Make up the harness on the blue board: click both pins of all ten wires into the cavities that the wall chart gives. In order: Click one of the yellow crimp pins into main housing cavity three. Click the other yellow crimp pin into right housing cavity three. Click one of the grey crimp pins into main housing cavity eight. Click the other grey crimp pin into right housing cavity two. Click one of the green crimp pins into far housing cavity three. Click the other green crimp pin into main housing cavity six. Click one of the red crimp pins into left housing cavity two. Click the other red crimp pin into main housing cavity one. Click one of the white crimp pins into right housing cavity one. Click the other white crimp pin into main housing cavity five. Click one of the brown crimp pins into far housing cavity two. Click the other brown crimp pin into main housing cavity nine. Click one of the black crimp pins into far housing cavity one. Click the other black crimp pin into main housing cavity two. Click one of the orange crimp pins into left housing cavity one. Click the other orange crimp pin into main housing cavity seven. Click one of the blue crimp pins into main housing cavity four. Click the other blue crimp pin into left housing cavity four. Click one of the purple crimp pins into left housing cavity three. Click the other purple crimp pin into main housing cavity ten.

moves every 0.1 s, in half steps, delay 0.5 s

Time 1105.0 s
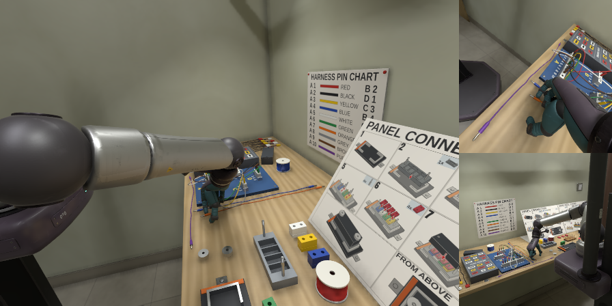C521 R473598382486596477460515591029t516517616i516577616m506544571r490540563l479539557e446514302

R496520500506500504500t500504497i500495498
R495518503506500504500t500505498i501496498
R495516504t501511492i502490492
R494514507t501514492i502487492
R494510510t501513494i502489494m500501499l501500499
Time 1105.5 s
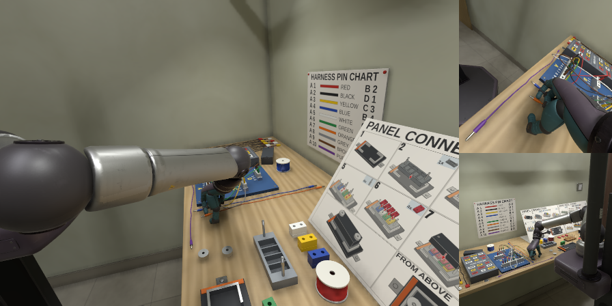C521 R473599383482597487457504590022t516522612i516573613m506544567r490541560l478541554e445521301

R494504510t500506499i500496499m500501498r500501499
R494500510t501506500i501496500r500501498l500501499
Rt501506499i501495499
R495500509t501508498i501492498
R495500509t500510496i501490496e503508501
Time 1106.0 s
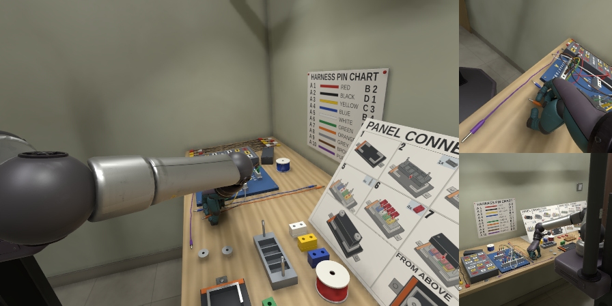C521 R472602384480597490457500590003t518534603i519560604m506544567r490542559l478541554e445524300

R494502512t500511495i502489495m500500499l501500499
R494502512t501513493i503488494
R494504510i503487493
R495504509t501514492i503486492r500500499
Rt501515492m500500499
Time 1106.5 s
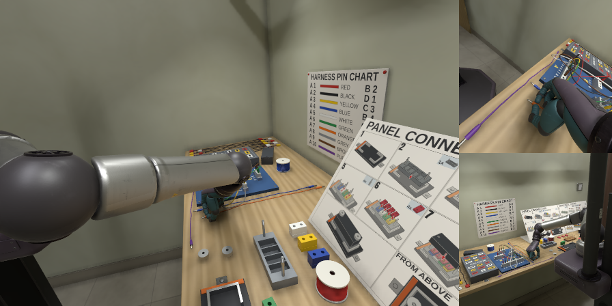C521 R472602385480597490457500590000t519539604i519557605m506545565r490543557l478541552e446524301

R495504504
hold
R496506502
hold
R496504502
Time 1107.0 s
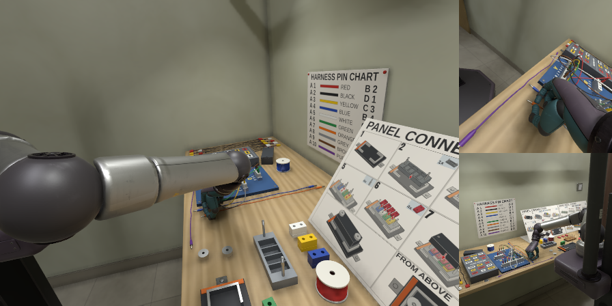C521 R471602387480597491457500590000t519539604i519556606m506545564r490542557l479541552e446525302

R496498502
R496490502
R496482502
R498474501i503486491r500501499l500501499
R497468499t501509495i502489494m500501499
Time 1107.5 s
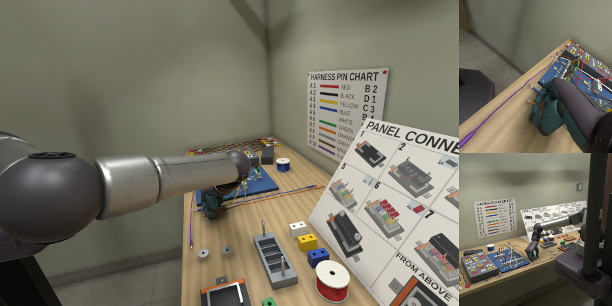C521 R471602387480597491457499590000t519539604i519556606m506545563r490542557l479541551e446525302

R497466499t500506498i501493497
R498474501
R498484501
Rt501506496
hold
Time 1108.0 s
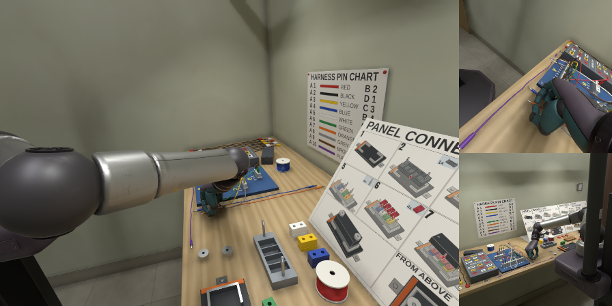C521 R471599388480597490457500590000t518540604i519556607m506545563r490543556l478542551e446524302

hold
R504486461492508493500e478480473
R508470423484516485500
R511446397479524479500
R512428399477528475500
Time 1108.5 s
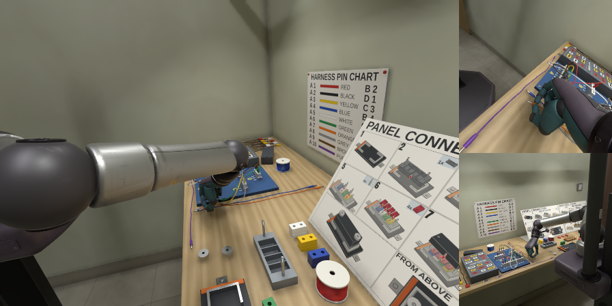C521 R471595388480597490457500590000t518540605i519556608m506545562r490543556l478542551e446521301

R515410420475532474500t501509495i502491494m500500501e431390462
R517394439474532473500t501510494i502490493
R518384454474534473500t502512493i503488492
R519378460476534472500t502514491i503486491
R513376463478536473500t502515490i503485490e426384513
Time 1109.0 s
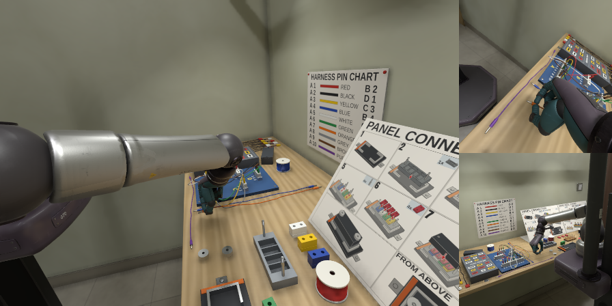C521 R473589376486598484466511593000t518540605i519556608m506545562r490543556l478542551e440514295

R504374463478536473500t502516489i504484489e416390515
R478382464480536472500
R459396475480536472500
R464432522481536474500
R489466574481536474500
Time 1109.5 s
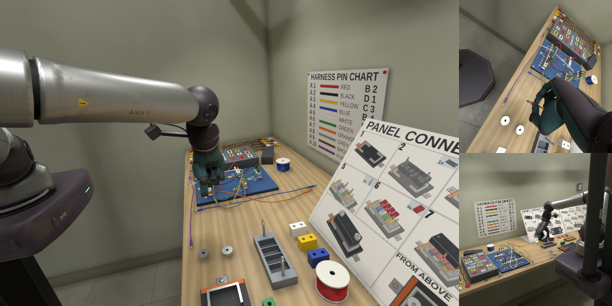C521 R477567363500595468493532595000t518540605i519556608m506545563r490543556l478542551e426489291

R516494614483536473500e530418629
R529506632484536470500t502512493i503488492m500500499e552434646
R535510634486536467500t502513492i503487492e560454651
R536510638486536467500t502514491i503486491e567474650
R536510638488534466500t502516489i504484489e574496646
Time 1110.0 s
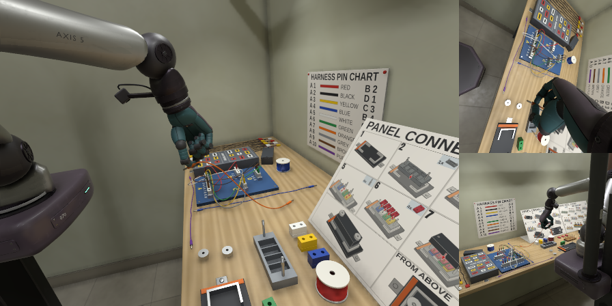C521 R473546359508589454525543587000t518540605i519556608m506545563r490543556l478542551e406466296

R537510639488534466500e579516644
R536512638488534466500m500500501e580532646
R535512638488534466500e576548650
R535514638488534466500e568560654
R535514638490532465500e558572659
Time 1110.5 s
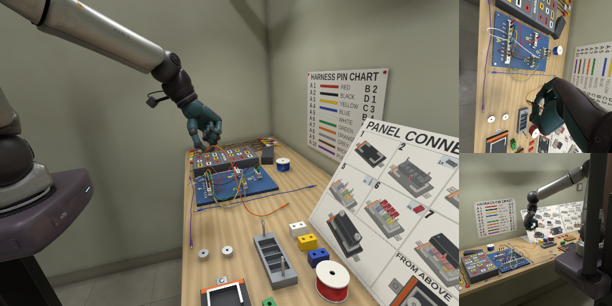C521 R480547385512580441555544571000t518540605i519556608m506545562r490543556l478542551e416453325

R536520636490532465500e546582662
R537528633490530465500e534596665
R533550621488530466500e523610664
R529576608487530464500e512626660
R522604580487528464500e504634644
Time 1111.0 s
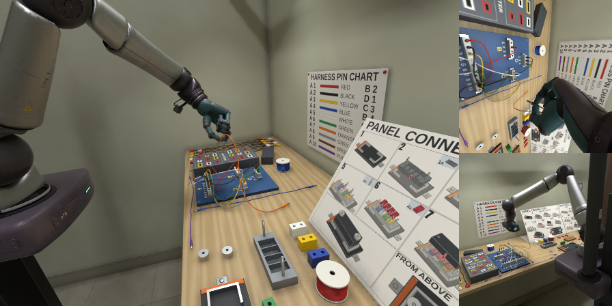C521 R487549411514573433577534553000t518540605i519556608m506545563r490543556l478542551e432460355

R515622555490526465500e499638624
R508624527491520471500e496624590
R503612512495512480500
R499584503497506488500t502514491i503486490
R497558499t501510494i502490493m500500499
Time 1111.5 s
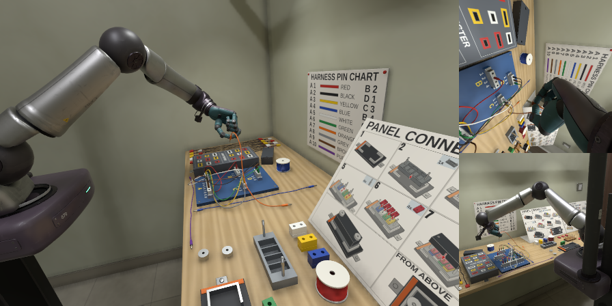C521 R495558440514564424594515530000t518540605i519556608m506545563r490543556l478542551e439479388

Rt501506497i502493496
R498514496
hold
hold
hold
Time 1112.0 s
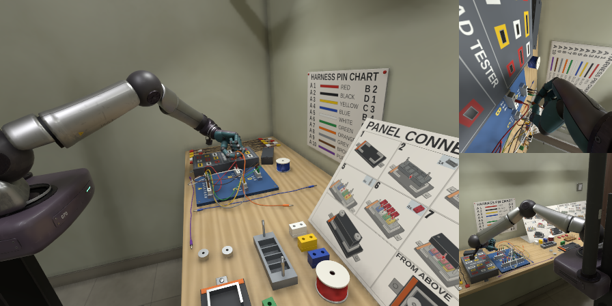C521 R497578445515558420598501519000t518540605i519556608m506545563r490543556l478542551e438502406

hold
hold
hold
hold
hold
